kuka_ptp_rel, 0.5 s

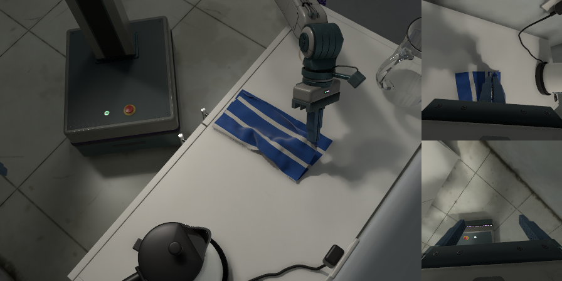R joints 24 0 88 0 -112 0, 600 -239 749, 0 0 -100, 0 -100 0, 110. L joints 22 49 77 61 -64 28, 675 599 880, 66 -13 -74, 44 -73 52, 2. Torso joints 709. Camera 1101 413 1839, -42 -4 -91, 10 99 -9

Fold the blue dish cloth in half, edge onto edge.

L: PTP_REL {A1 0.02, A2 -0.08, A3 0.29, A4 -0.19, A5 -0.15, A6 0.27}
L: GRIP(0.0)
